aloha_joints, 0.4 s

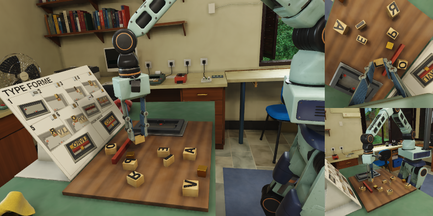R joints -28 45 -1 85 0 49 61, 534 263 953, 0 0 -100, 56 83 0, 33. Torso joints 430. Base. Camera 188 792 1241, 40 -85 -33, -91 -40 -9
[-0.488, 0.788, -0.010, 1.492, 0.007, 0.858, 1.072, 0.24, 0.430, 0.000, 0.000, 0.000]

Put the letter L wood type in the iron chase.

[-0.334, 0.750, 0.063, 1.493, -0.053, 0.899, 0.701, 0.18, 0.430, 0.000, 0.000, 0.000]
